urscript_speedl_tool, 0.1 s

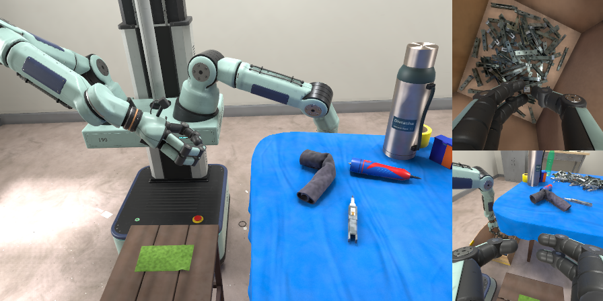R -97 463 788, 83 55 10, 11 0 -99, 32, tips 0 -28 158, 15 27 160, -15 26 160. L 344 1087 1207, -10 99 -4, -39 0 92, 5, tips 0 16 176, 15 -14 178, -15 -9 178. Camera 1277, -3 52 86, 100 7 0

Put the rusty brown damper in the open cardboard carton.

speedl(in_tool([0.000, 0.000, 0.000, 0.00, 0.00, 0.00]), a=5) # right
rq_move(201) # right
set_thumb([0.000, 0.000, 0.000]) # right
set_index([0.000, 0.000, 0.000]) # right
set_middle([0.000, 0.000, 0.000]) # right
speedl(in_tool([-0.038, -0.014, 0.153, 0.00, -0.27, 0.00]), a=5) # left
rq_move(255) # left
set_thumb([0.000, 0.000, 0.000]) # left
set_index([0.000, 0.000, 0.000]) # left
set_middle([0.000, 0.000, 0.000]) # left
